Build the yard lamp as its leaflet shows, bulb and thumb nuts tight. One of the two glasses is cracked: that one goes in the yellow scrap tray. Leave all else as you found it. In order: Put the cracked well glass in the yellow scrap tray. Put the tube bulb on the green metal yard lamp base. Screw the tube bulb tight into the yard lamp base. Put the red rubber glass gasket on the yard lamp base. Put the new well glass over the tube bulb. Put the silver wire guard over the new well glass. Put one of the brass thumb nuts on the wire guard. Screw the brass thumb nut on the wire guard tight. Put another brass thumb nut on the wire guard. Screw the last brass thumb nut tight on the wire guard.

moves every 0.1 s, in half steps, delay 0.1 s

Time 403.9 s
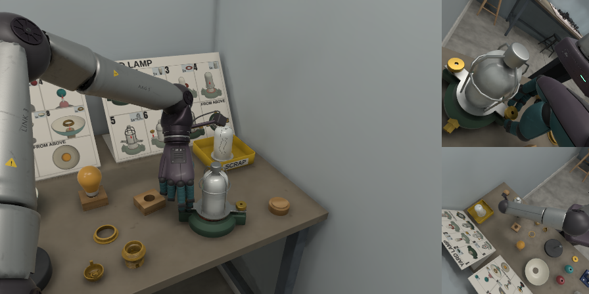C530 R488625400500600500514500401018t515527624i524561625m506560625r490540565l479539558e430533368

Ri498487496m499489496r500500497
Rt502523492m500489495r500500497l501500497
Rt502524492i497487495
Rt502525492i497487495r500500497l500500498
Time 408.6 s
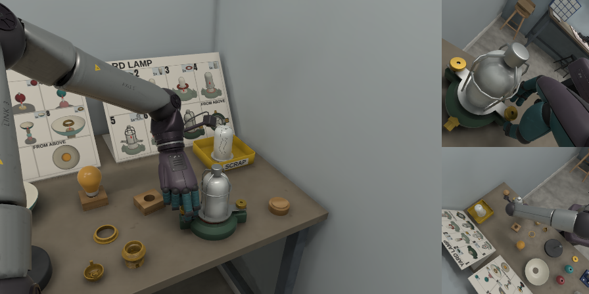C530 R489625394500600500539500408036t515521624i523573625m507573625r490540566l479538558e425527362

Rt500504500i500496500m500496500r500499500l500501501
R500500500t500503500i500496500m500496500r500500501l500500501
Rt500496501i500497501m500497501r500500501
Ri500496500m500496500
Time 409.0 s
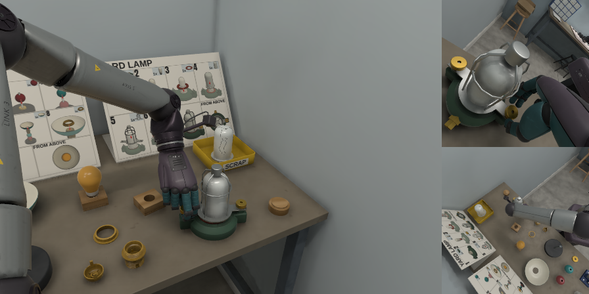C530 R489625394500600500539500408027t515526624i523568625m507568625r490540566l479539560e425527363

Ri500496500m500496500
Ri500495500m500495500
Ri500496500m500496500
Ri501500500m500495500
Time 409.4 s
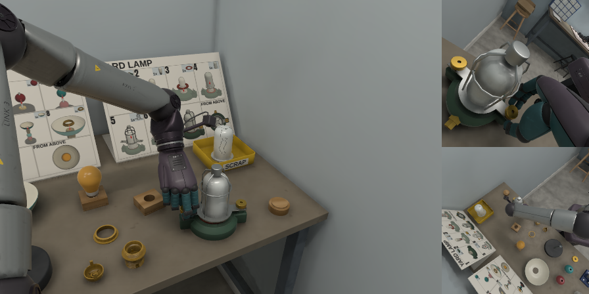C530 R489625394500600500539500408025t515523624i524564626m507563625r490540566l479539560e425527363

Ri500501500m500495500
Rt500506499i499497499m500498499
Rt501517496i498491497m499494496r500500498l500501498
Rt502528492i498485496m499489494r500500497l501500497
Rt503530489i498483494m499486493r500500497l501500497
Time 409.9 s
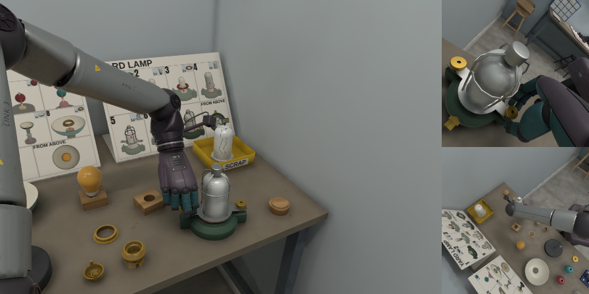C530 R489625394500600500539500408019t515527624i523562625m506561625r490540565l479539559e425527363

Rt503524492i498486495m499488495r500500497l501500497
Rt503525491i497484494m499487494r500500497
Rr500500497l500500498
Rt504525491m500488495r500500497l500500498
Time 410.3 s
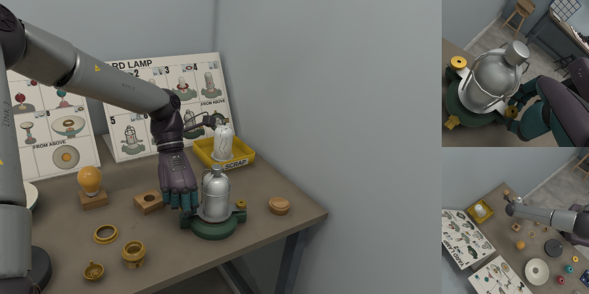C530 R489625394500600500539500408017t514528624i524562625m505559624r490540561l479539555e424527363

Rt503522493i498485495m500490496l500500498
Rt503520494i498486496m501492497r500501497l500501498
Rt503521493i498486495m500491496l500501498
Rt504526490i497483493m500488494
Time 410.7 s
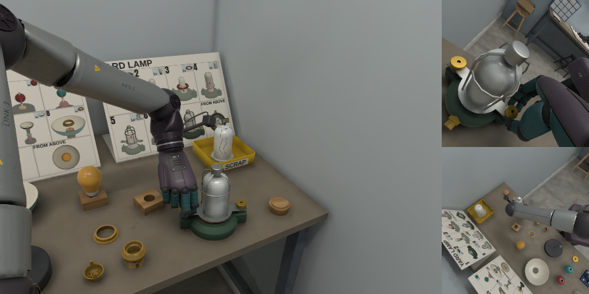C530 R489625394500600500539500408017t515528624i524562626m506559625r490540558l479540553e424527363

R501500499500502500500t504529488i497482492m499487493r499501498l500501499
R501500499500504500500i497482493l500501499
R501498499500506500500t504529489
R501498499500506500500m501488495r500502499
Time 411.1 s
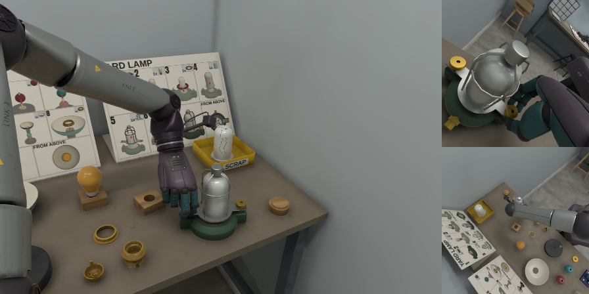C530 R489625394500600500538500407016t514529623i525562625m505558624r490541556l478541551e425528363

R503498497500506500500
R503498497500506500500
R504498499501508501500
R504498499501508501500
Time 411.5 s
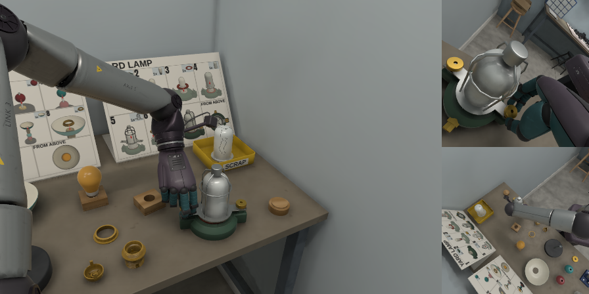C530 R488625394500600500535500406016t515529624i525561625m507559625r490543556l478541551e425528363

R504498499500508500500
R503498497500508500500i495481492
hold
R503498497501508499500
